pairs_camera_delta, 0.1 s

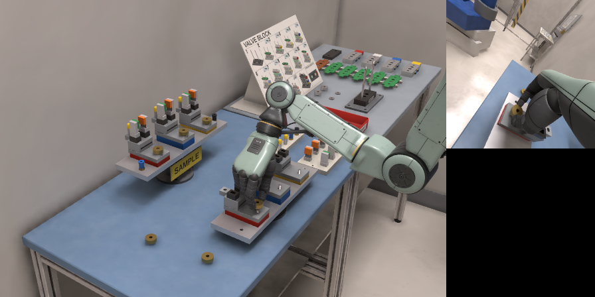R 84 126 1359, 0 87 49, -62 39 -68, 12, tips 20 34 149, 21 75 150, 8 55 75, -13 52 67. Base. Camera 1763, 0 -87 -50

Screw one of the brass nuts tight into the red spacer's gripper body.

position x=+0 y=+0 z=+0 rotation rx=+0.3 ry=+0.2 rz=+0.2 grip=-12 thumb thumb_x=+2 thumb_y=+15 thumb_z=-4 index index_x=+2 index_y=-14 index_z=-4 middle middle_x=+0 middle_y=+0 middle_z=+0 ring ring_x=+0 ring_y=+0 ring_z=+0 | base forward=+0 left=+0 turn_left=+0.0
